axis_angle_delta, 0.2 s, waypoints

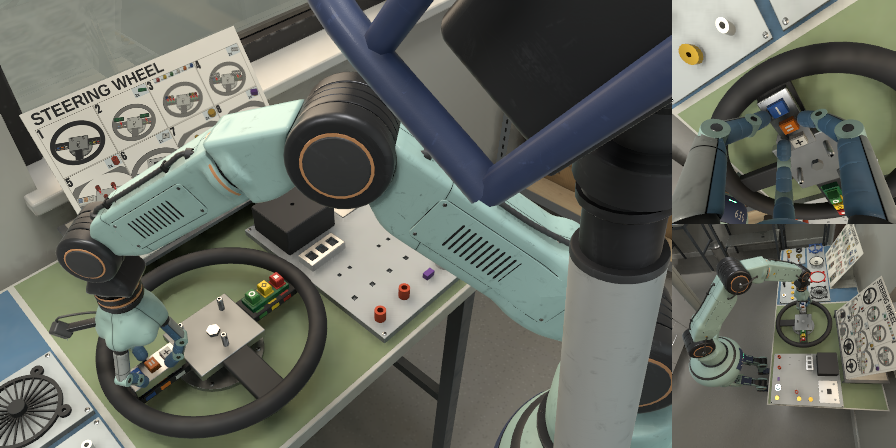R 494 304 74, 0 0 -100, 44 -90 0, 36, tips 0 -26 146, 23 13 146, -23 13 146. Base. Camera -84 494 823, 51 -53 -68, -75 -66 -5

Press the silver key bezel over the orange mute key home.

position: 0.0 0.0 -0.3; gripper: 3.7; thumb: 0.0 0.0 0.0; index: 0.0 0.0 0.0; middle: 0.0 0.0 0.0
base: 0.0 0.0 0.0
